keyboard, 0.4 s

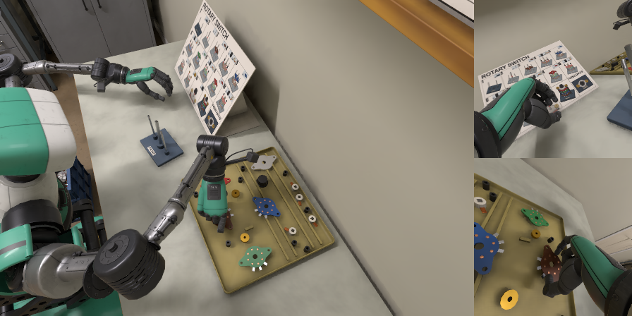R -29 779 344, 0 100 -1, 3 -1 -100, 31, tips 16 16 110, 16 78 111, 6 45 63, -10 43 56, -22 42 51. L -235 728 778, 64 75 -16, -77 63 -14, 20, tips 15 -30 124, 21 -64 125, 4 -65 125, -12 -65 122, -27 -67 109. Base. Camera 806, 2 82 58, 100 -2 0

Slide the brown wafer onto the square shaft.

R> r2 w1 x15
